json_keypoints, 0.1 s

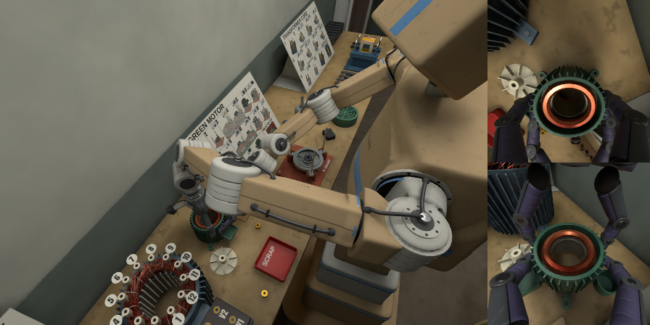R 488 198 72, 48 69 -55, 82 -57 0, 102, tips 0 -60 147, 0 59 147. L 506 226 78, 0 0 -100, 82 -57 0, 103, tips 0 60 146, 0 -60 147. Base. Camera 146 553 862, 33 -57 -76, -91 -41 -9
{"right": {"points": [430.4, 115.9, 137.8, 437.6, 233.4, 72.3, 538.0, 163.5, 72.3], "thumb": [0.0, -60.2, 146.5], "index": [0.0, 58.7, 146.9]}, "left": {"points": [506.4, 225.7, 197.5, 556.6, 190.9, 77.4, 456.0, 261.3, 77.7], "thumb": [0.0, 59.8, 146.5], "index": [0.0, -59.6, 147.1]}, "base": [0.0, 0.0, 0.000]}

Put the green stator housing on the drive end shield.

{"right": {"points": [429.7, 118.8, 139.8, 443.5, 232.1, 74.5, 531.6, 170.2, 74.5], "thumb": [0.0, -18.9, 143.5], "index": [0.0, -0.9, 135.8]}, "left": {"points": [506.2, 225.1, 200.8, 550.4, 194.2, 80.8, 462.1, 256.5, 80.9], "thumb": [0.0, 19.8, 143.6], "index": [0.0, 1.0, 135.1]}, "base": [-0.2, -0.1, 0.000]}
